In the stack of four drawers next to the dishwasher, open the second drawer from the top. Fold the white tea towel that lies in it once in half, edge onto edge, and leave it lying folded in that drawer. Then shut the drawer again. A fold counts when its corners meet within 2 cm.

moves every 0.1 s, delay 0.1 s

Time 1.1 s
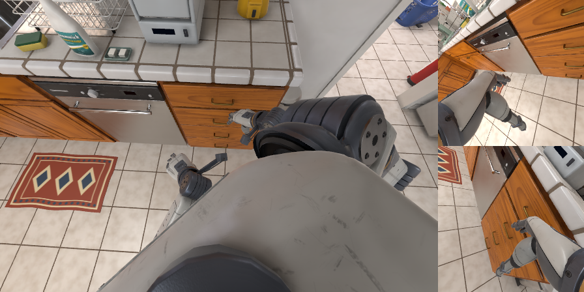C568 R519648330500600500434500575096t515488623i521606624m504606625r487607622l472604602e583580268 L470642286501600501567500425096t515512623i521394624m504394625r487393622l472396602e453607208

hold
R500502500 L500502500
R500508500e500508500 L500508500e500508500
R500515500e500516500 L500515500e500516500
R500521500e500521500 L500521500e500521500
R500526500e499523500 L500525500e500521499
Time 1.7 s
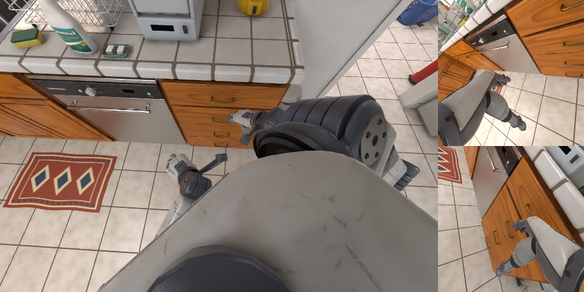C568 R519649330500600500434500575096t515488623i521606624m504606625r487607622l472604602e583580268 L470642286501600501567500425096t515512623i521394624m504394625r487393622l472396602e453607208

R500525500e499522500 L500525500e500521499
R500521500e500521500 L500522500e500520500
R500520500e500520500 L500521500e500520500
R500520500e500520500 L500520500e500520500
R500519500e500520500 L500519500e500520500
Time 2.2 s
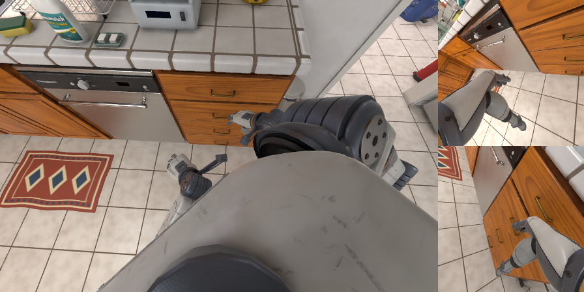C568 R519650330500600500434500575096t515488623i521606624m504606625r487607622l472604602e583579268 L470644286501600501566500425096t515512623i521394624m504394625r487393622l472396602e453606208

R500519500e500520500 L500519500e500520500
R500520500e500520500 L500519500e500521500
R500518500e501520500 L500518500e500520501
R500514500e502518500 L500515500e500521501
R500508500e502511500 Le500513501
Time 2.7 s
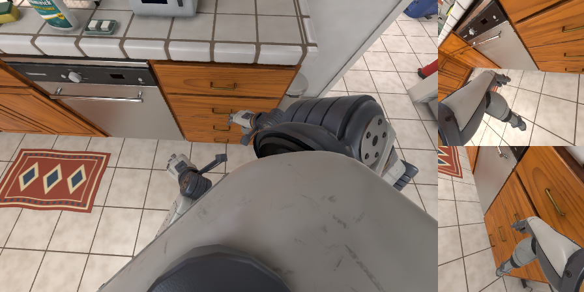C568 R519649330499600500434500575096t515488623i521606624m504606625r487607622l472604602e583579268 L470643286501600500567500425096t515512623i521394624m504394625r487393622l472396602e453606208

L500501500
hold
hold
hold
R495501503500504500500t500502501i500498501m500498500r500498500l500498501 L493499501501503501500
R490503506500509500500t500512501i500488501m500488500r500488500l500491505 L485496501503507502500
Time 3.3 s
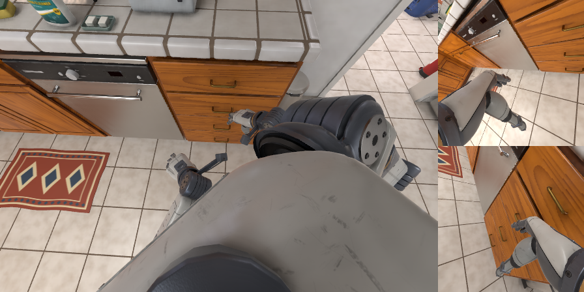C568 R519648330500600500434500576096t515488623i521606624m504606625r487607622l472604602e582581268 L470641286501600501566500425096t515512623i521394624m504394625r487393622l472396602e452607208

R484504508501513500500t500511501m500488500r500488500l500492504 L477493501505511503500
R481505510501516500500t500513500i500489500m500488500r500489500l501493503 L473492501505513504500
R479505511501517500500t500512500i500489500m500488500r500488500l501489503 L470491501506513504500
R479505511501517500500t500513500i500488500m500488500r500488500l500487502 L469491501506514504500
R479505511501517501500t500506500i500490500m500489500r500489500l499497500e463522496 L469491501507514504500
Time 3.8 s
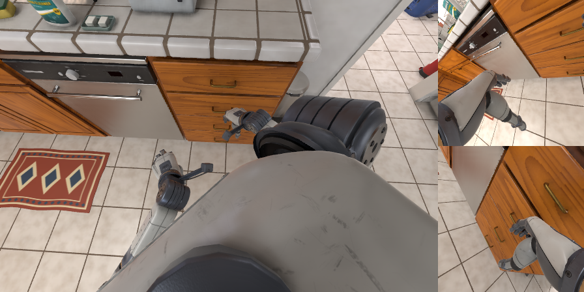C568 R511650335499600501455499589069t515505624i521589626m504589625r488590622l473589609e568594263 L457638287496599509550510414096t515512623i521394624m504394625r487393622l472396602e438603202

R480505511502516501500t500504500i500496500m500495500r500495500l499501499e469516501 L469491502507514503500
R482506511504515501500t500503500i500497500m500497500r500497500l500499499e473512501 L468492502507515502500
R484505511506514501500t500499500i500499500m500499500e476509500 L467491501508515502500
R486506511509513501500t500507499i500495499m500497499e480507499 L466491501508515502500
R489506511511511501500t500502500i500499500m500499500l500499500e484505498 L466490501508515501500
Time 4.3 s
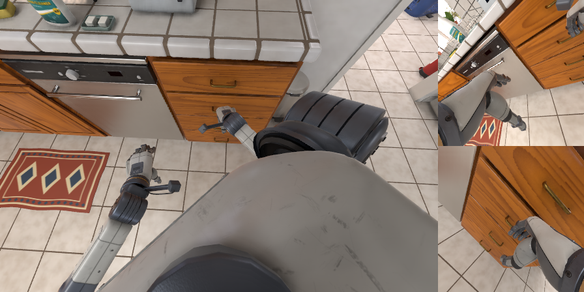C568 R500653341499600507483493598051t515513624i521579626m504579625r488579622l473582609e551603262 L440633289494597524523525406096t515512623i521394624m504394625r487393622l472396602e418590192

R492506511513509501500t500508500i500496500m500498500e487503497 L466490501508515501500
R495505510514508501500t500499500i500502500m500501500e490502497 L467491501508514501500
R497506509516506500500t500498500e493501497 L469491502508514500500
R500506509517504500500m500501500e496501499 L471491502508514499500
R501505508516503500500e499500502 L473492502507512499500
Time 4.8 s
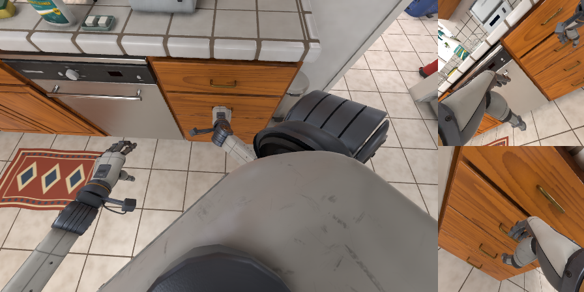C568 R497656348501595531500469595046t515517624i521577625m504578625r488579622l473581609e544605261 L422628290501592539497539408096t515512623i521394624m504394625r487393622l472396602e405572186

R502505507516502500500e501500507 L474492502507510499500
R503506508517501500500e503501512 L473492502507511499500e485472515
R503506509517501500500e502502518 L473492501506512499500e488479516
R503506508517502500500e499502522 L474493501505512498500e492487517
R503505508517502500500e495502524 L475493501505512498500
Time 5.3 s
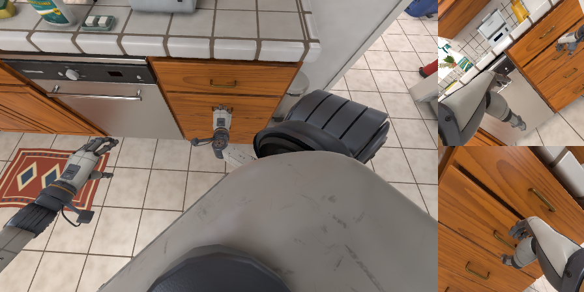C568 R498659353503581559503441581048t515515624i521578625m504578625r488579622l473581609e544605266 L408623291513586549478551417096t515512623i521394624m504394625r487393622l472396602e396557193

R503504507515501500500e493501523 L478494501505510498500
R502504506512500500500e492501520 L483495501504508498500
R501502504507500500500e494501512 L490496501502505499500
Re497500505
hold
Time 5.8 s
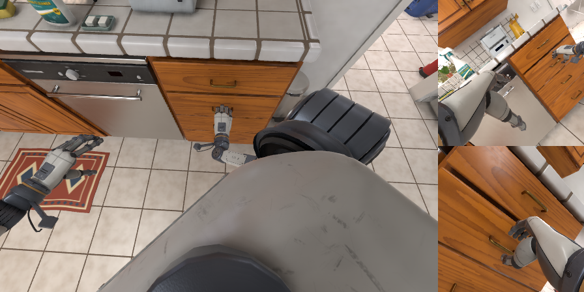C568 R499660357504564577504423564048t515515624i521578625m504578625r488579622l473581609e541606277 L398620292524582552466557425096t515512623i521394624m504394625r487393622l472396602e394555201

hold
hold
hold
hold
Re504499510
Re506497517
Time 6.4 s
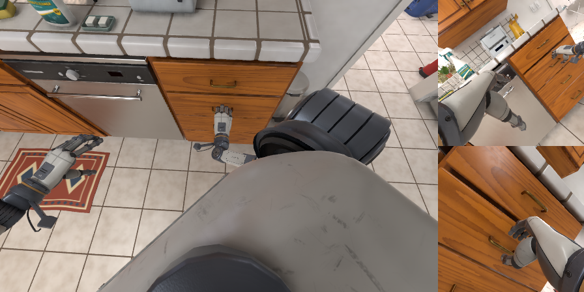C568 R499661357504564576504423564048t515515624i521578625m504578625r488579622l473581609e541606277 L398620292524582552466557425096t515512623i521394624m504394625r487393622l472396602e394555201

Re505496519
Re504496518
Re503496518
Re502496518
R500501501t500505500i500496500m500496500r500495500l500496500e500496517
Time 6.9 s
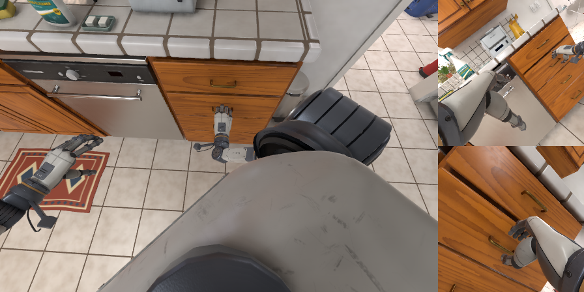C568 R499660357504564577504423564048t515515624i521578625m504578625r488579622l473581609e544604286 L398620292524582552466557425096t515512623i521394624m504394625r487393622l472396602e394555201

R500503504i500495500m500495500l500495500e497498511
R501506507t500505500m500495500r500495500l500495500e493500506
R501510511t500504500i500496500m500495500r500495500l500495500
R501513515t500504500i500496500m500495500r500495500l500495500
R501514517t500504500i500496500m500495500r500495500l500495500
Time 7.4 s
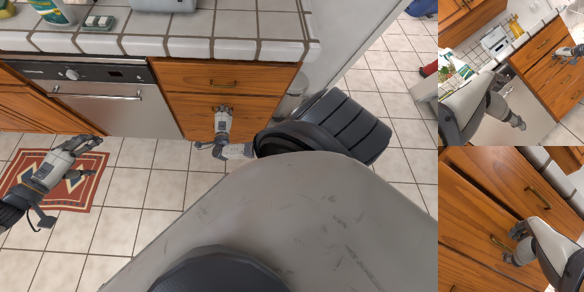C568 R499664361504564577504423564035t515522624i521572625m504571625r488572622l473573609e541603292 L398620292524582552466557425096t515512623i521394624m504394625r487393622l472396602e394555201

R501514517t500504500i500496500m500495500r500495500l500495500
R500511514t500504500i500496500m500495500r500494500l500495500
R500508510t500504500i500496500m500495500r500495500l500495500
R500505505t500504500i500496500m500495500r500494500l500495500
Rt500504500i500496500m500495500r500494500l500495500
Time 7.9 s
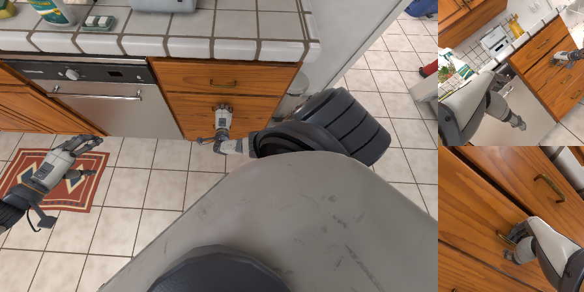C568 R500670369504564577504423564022t515528624i521566625m504563625r488563622l472565609e529603294 L398620292524582552466557425096t515512623i521394624m504394625r487393622l472396602e394555201

Rt500504500i500496500m500495500r500494500l500495500
Rt500504500i500496500m500495500r500494500l500495500
Rt499505500i500496500m500495500r500494500l500495500
Rt499505500i500496500m500495500r500494500l500495500
Rt500505500i500495500m500495500l500499500
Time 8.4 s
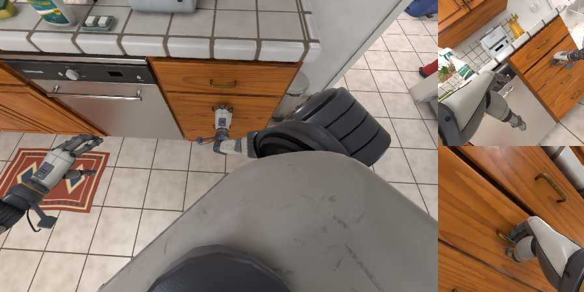C568 R500670369504564577504423564007t515535624i521559625m504554625r487553622l472557610e528603295 L398620292524582552466557425096t515512623i521394624m504394625r487393622l472396602e394555201

Rt500505500i500495500m500496500r500499499
R500501494t500505500i500495500
R500500488t500505500i500495500
R499500479500499500500t501507498i500496499m500498499r501497499l501498499
R499500471500498500500t502519491i499490495m500494497r501496498
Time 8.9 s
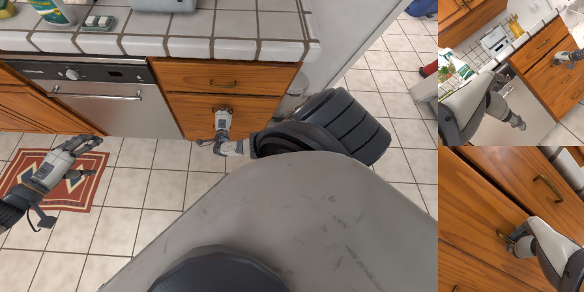C568 R500670366504564576504423564000t515541625i521554626m504551626r487554622l472558610e530603294 L398620292524582552466557425096t515512623i521394624m504394625r487393622l472396602e394555201

R498500460500497500500t504531483i498483491m501491495r501494497l500498499
R498499453500496500500t505532481i498482490m501491495r501494497
R498499449500496501500t505531482i501482491m501491495r501496498
R498498449500496501500r500497499l501498500
R497497447500496501500t503529483m500493496
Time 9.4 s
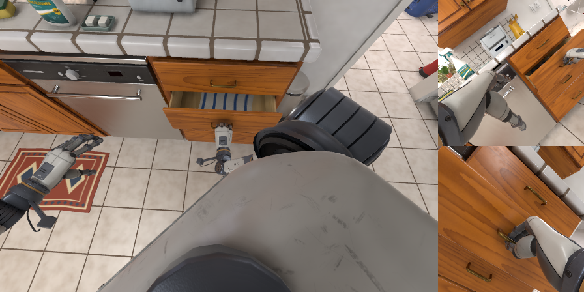C568 R498670340499565576498424565000t516545623i521552624m506547624r488551621l472558609e541605282 L398620292524582552466557425096t515512623i521394624m504394625r487393622l472396602e394555201

R497497447500496501500
R497497448501496500500t503530483l500497499
R497497448500496500500
R497497447500495500500
R497497448500495501500
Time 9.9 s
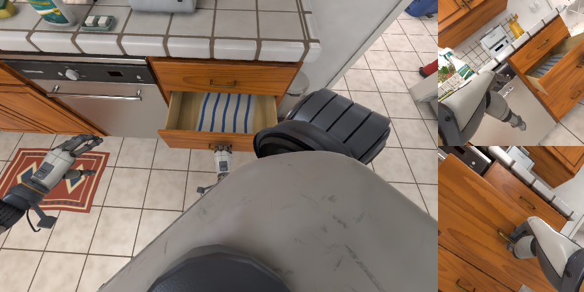C568 R497670314494566575494425565000t516544623i520553624m505546623r488549620l472555609e543606272 L398620292524582552466557425096t515512623i521394624m504394625r487393622l472396602e394555201

R497497447500496501500r500498499
R497497449500496500500
R498497456500496500500
R498497464500497500500
R499497475500498500500
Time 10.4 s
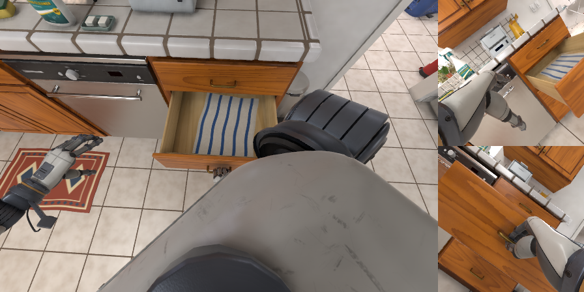C568 R495670287488566575489424565000t516544623i520553625m505546623r488547619l473554608e538605257 L398620292524582552466557425096t515512623i521394624m504394625r487393622l472396602e394555201

R499497482
R499497490
hold
Rt502530483i499481491
hold
R500497498t501525488i499485493m500496498
Rt500510496i500494497m500498499
R500497497t500499500i501501500m500501500r500501500l500501500
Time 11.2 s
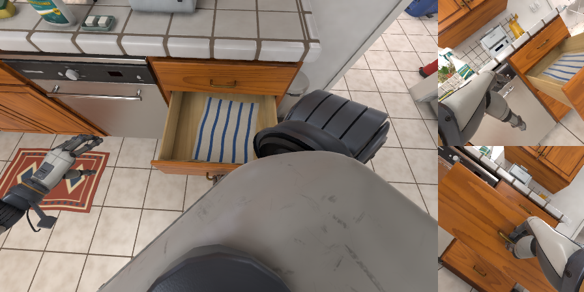C568 R495670283487566574488425565000t516544623i520553625m505546623r488547619l473554608e537605254 L398620292524582552466557425096t515512623i521394624m504394625r487393622l472396602e394555201

Rt500498500i501503500m500503500r500503500l500503500
R501498497t500497499i500505500m500505500r500506500l500505500
R501499497t500486500i500517500m500519501r499519502l498514501
R501499497t499470499i500524500m501533501r500524502l499520502
R500497492t499460499i500532501m500540500r500535502l500529500e502500501
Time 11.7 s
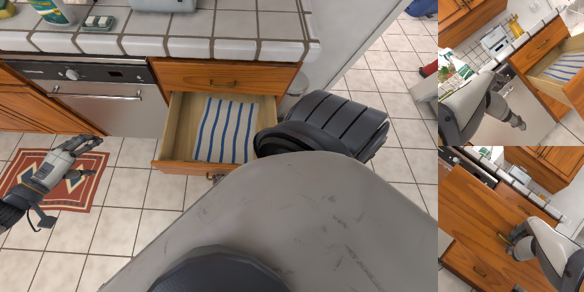C568 R494669282486565574488424564008t516535624i521561625m505554624r487556620l472561609e537604254 L398620292524582552466557425096t515512623i521394624m504394625r487393622l472396602e394555201

R500493486500499500500t499462498i500534499m500538500r500533502l500533493e502500500
R500487482500496501500t500478499i500524499m499528499r500524500l500520494e511498498
R501482481501492503500m499524498r500520499l501511496
R502480486502487504500t500498500m499508500r500513498
R502481493503484505500t500499500i500501500m500499501r500506499
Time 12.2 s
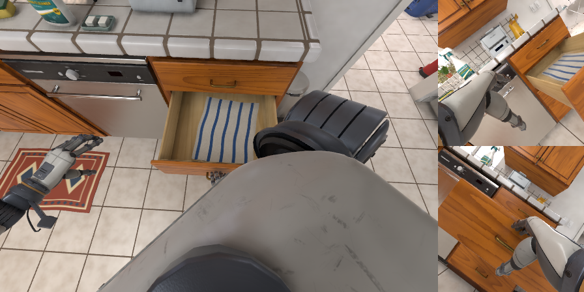C568 R494662273478564573485423563096t515488623i521605624m504611624r487604622l472601604e545603255 L398620292524582552466557425096t515512623i521394624m504394625r487393622l472396602e394555201

R503482498503483506500m500494501l500502499 L500500500
R503482499502483506500r500499500l499503499e529492518
R503482500502482506500e529490516
R503482500502482507500e525491520
R502483500502483507500
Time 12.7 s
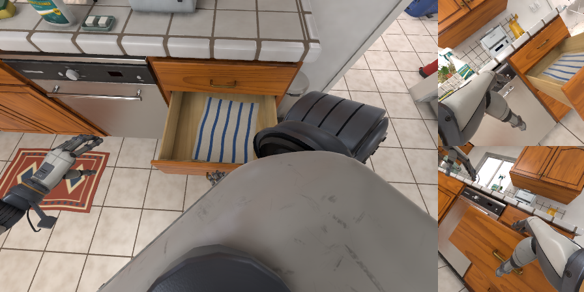C568 R494652272449557564474419552096t515488623i521605624m504607625r487607622l472603603e560599265 L398620292524582552466557425096t515512623i521394624m504394625r487393622l472396602e394555201

R502483500502483506500
R502483500501483506500
R502482501501482506500
R502482501501483506500
R502483500501483506500
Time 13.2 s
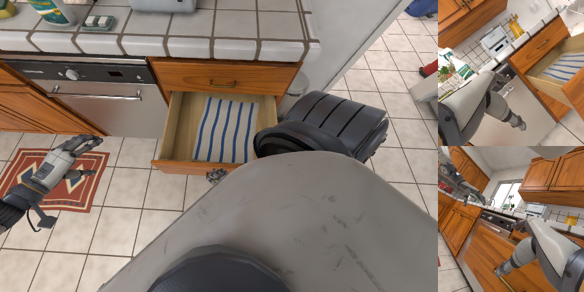C568 R494643271427550547469415542096t515488623i521605624m504607625r487607622l472603603e567595278 L398620292524582552466557425096t515512623i521394624m504394625r487393622l472396602e394555201

R501483501501483506500
R501483502500483506500
R502483502500482506500e502487530 L502500501
R502482504500482505500 L504500502
R502482509499483503500 L508499504499499501500
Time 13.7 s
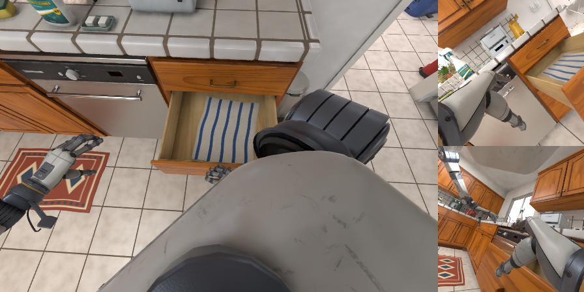C568 R495633271411541520466411530096t515488623i521605624m504607625r487607622l472603603e571588293 L398620292524582552466557425096t515512623i521394624m504394625r487393622l472396602e394555201

R502482513498483501500 L514499506497499501500
R503484522497487498500 L525498511495499501500
R504488533496492493500 L537497516493498502500
R504495539497500489500 L545496519492497502500
R504500540498506486500 L546496520492497502500
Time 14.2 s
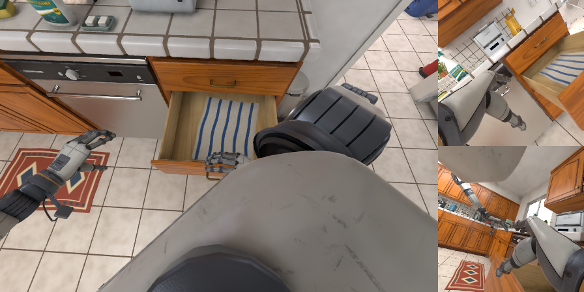C568 R496624280410544494456413524096t515488623i521605624m504607625r487607622l472603603e574573309 L409619297521586546467551420096t515512623i521394624m504394625r487393622l472396602e394553202

R504503541498508484500 L547496520492497502500
R504504540499508484500 L546496520492497502500
R504504540500508484500 L546496520492497502500
R504504540500508484500 L546496520491497502500
R504504541501508483500 L547496520491497501500
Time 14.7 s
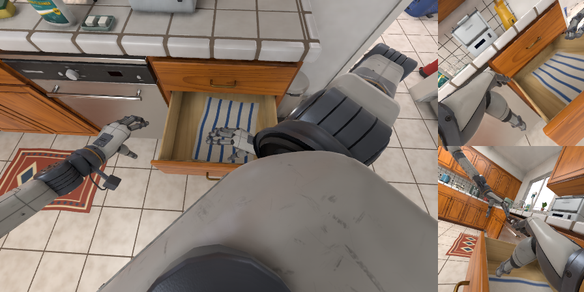C568 R499627302426567503437430534096t515488623i521605624m504606625r487607622l472603603e578556315 L435618307515593533470537412096t515512623i521394624m504394625r487393622l472396602e393550216

R504504541501507483500 L546496521492497501500
R506502537500508484500 L542496521493497501500
R507501533500510485500 L538497520493497501500
R509499530500511486500 L533497520494498501500
R510498526500512488500 L529497520495498500500
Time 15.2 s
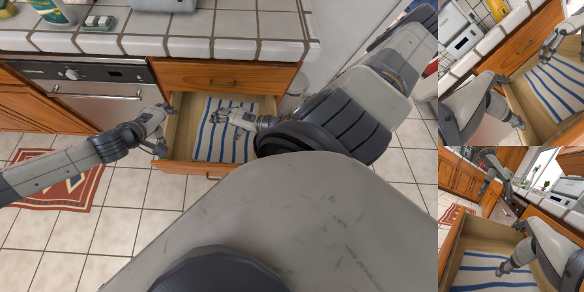C568 R503629323451587512425451545096t515488623i521605624m504606625r487607622l472603603e579543317 L458616317511598519475521406096t515512623i521394624m504394625r487393622l472396602e400547242

R512496521499514490500 L523498519496498499500
R513495519498515490500 L520498518496498499500e519491525
R514495517498516492500 L515498518497499500500e519493522
R515494514498517493500 L513499517498499500500e517494518
R515493512497517494500 L511499516498499499500e516498515
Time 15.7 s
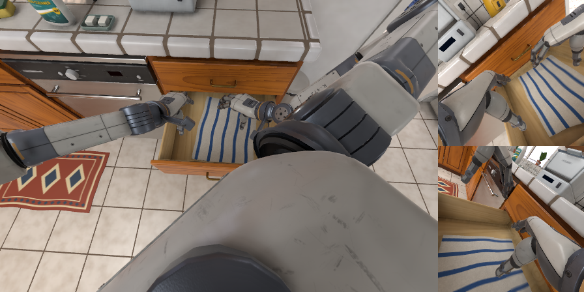C568 R510627335473594519431468565096t515488623i521605624m504606625r487607622l472603603e579535316 L471615327511599511478513403096t515512623i521394624m504394625r487393622l472396602e411544257

R515493510497517495500 L508500516498499499500e513497512
R515493509497517495500 L507500516499499499500e513498511
R516493508496518496500 L506499515499499500500e511504508
R516492509496518497500 L506498515499499500500e510508507
R516493508496517497500 L505502514499499499500e510513507
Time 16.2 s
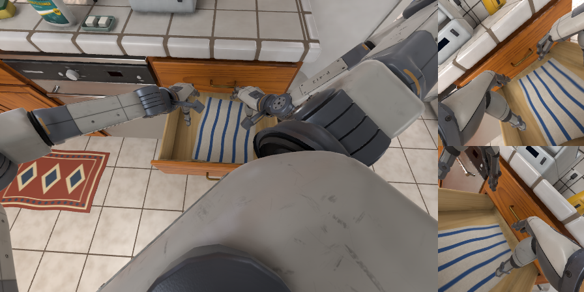C568 R520624341489598519454478586096t515488623i521605624m504606625r487607622l472603603e580530315 L476615335512599507480510403096t515512623i521394624m504394625r487393622l472396602e419544264

R516492508496517497500 L505500515499499499500e509513505
R516492508496518497500 L505499515499499499500e511512506
R516493508496518497500 L506500515499499499500e511514504
R516492508496517498500 L506500515499499499500e512514504
R516492508495517498500 L505500515499499500500e514513505
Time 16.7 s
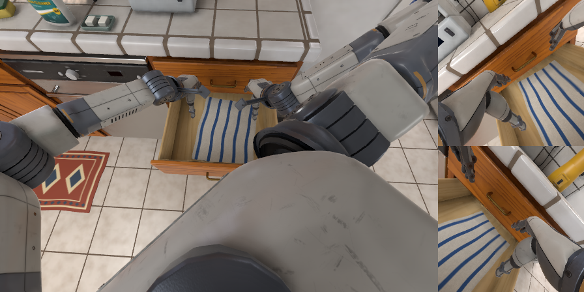C568 R530619345500599512487488599096t515488623i521605624m504606625r487607622l472603603e580524313 L479615344514599505482507402096t515512623i521394624m504394625r487393622l472396602e427552268

R516493508495517498500 L505500515499499500500e515514505
R515493508496516499500 L505501513499499499500e514510505
R513494507496514500500 L504501511499499499500e514507506
R508496504498508500500 L502499507e508503503
L501500503
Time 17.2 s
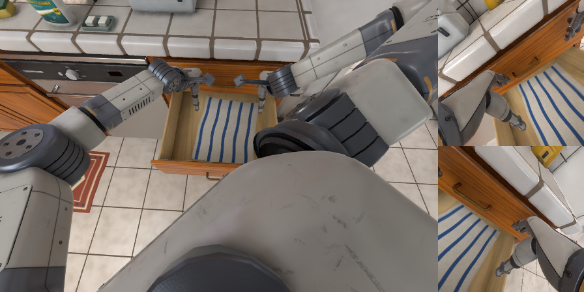C568 R537615348504600503514496599096t515488623i521605624m504606625r487607622l472603603e580521311 L482615351515599502483505402096t515512623i521394624m504394625r487393622l472396602e433556270

hold
L500500500
hold
R500502500 L499502500
R500507500e499506501 L500507500e500507500
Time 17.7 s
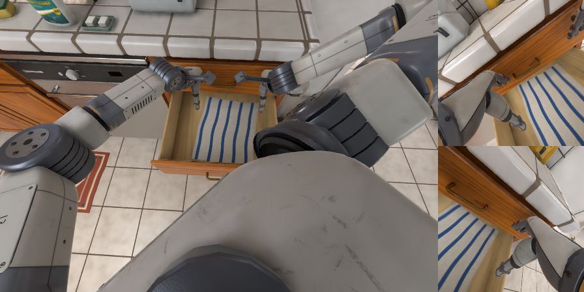C568 R538615349504600503516496599096t515488623i521605624m504606625r487607622l472603603e580521311 L482615351515599503483505402096t515512623i521394624m504394625r487393622l472396602e434556270

R500512500500501500500e499511500 L500512500e500513500
R500516500e500516500 L500516500e500517500
R500519500e500519501 L500519500e501519500
R500524500e500524502 L500524500e502522500
R500525500e500524502 L500524500e502522500
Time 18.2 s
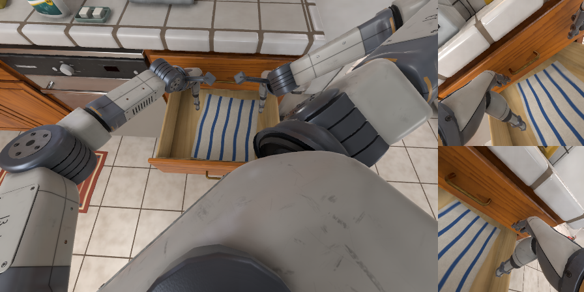C568 R538616349504600503517496598096t515488623i521605624m504606625r487607622l472603603e580520312 L482616351515599503483505402096t515512623i521394624m504394625r487393622l472396602e434556270

R500520500e500519500 L500520500e500519500
R500519500e500519499 L500519500e500519500
R500520500e500520500 L500520500e500520500
R500520500e500519500 L500520500e500520500
R500519500e500519500 L500519500e500520500
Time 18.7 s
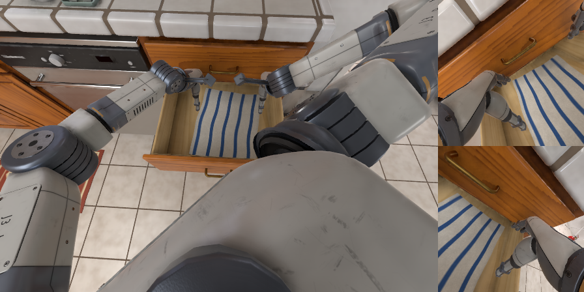C568 R538617349504600503517496598096t515488623i521605624m504606625r487607622l472603603e580521312 L482617351515599502483505402096t515512623i521394624m504394625r487393622l472396602e434556270

R500519500e500520499 L500519500e500520500
R500520500e500520500 L500521500e500520500
R500520499e500520500 L500520500e500520500
R500519500e500519499 L500519500e500519500
R500520500e500520499 L500520500e500520500
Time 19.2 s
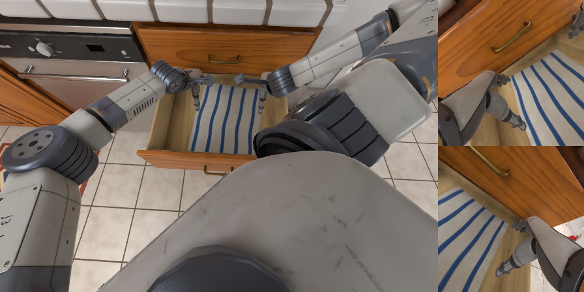C568 R538617348504600503517496598096t515488623i521605624m504606625r487607622l472603603e580521312 L482617351515599503483505402096t515512623i521394624m504394625r487393622l472396602e434556270

R500521500e500521500 L500521500e500521500
R500520500e500520500 L500520500e500520500
R500521500e500520500 L500521500e500520500
R500522500e500521500 L500521500e500521500
R500521500e500521500 L500521500e500522500
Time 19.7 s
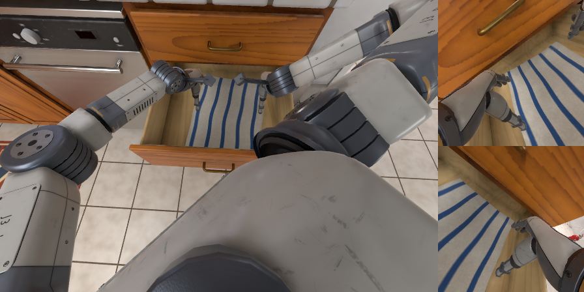C568 R538617348504600503517496598096t515488623i521605624m504606625r487607622l472603603e580522312 L482617351515599502483505402096t515512623i521394624m504394625r487393622l472396602e434557270

R500520500e500520499 L500520500e500521500
R500520500e500520499 L500520500e500521500
R500521500e500521499 L500521500e500521500
R500519500e500519499 L500519500e500520500
R500515500e500515498 L500515500e499517500
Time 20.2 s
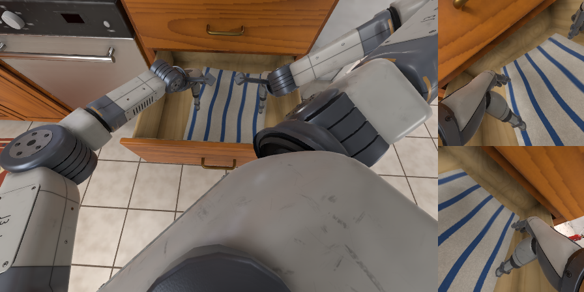C568 R538616348504600503517496598096t515488623i521605624m504606625r487607622l472603603e580520312 L482616351515599502483505402096t515512623i521394624m504394625r487393622l472396602e434556270

R500509500e500510498 L500509500e499511500
L500504500
L500501500
hold
hold
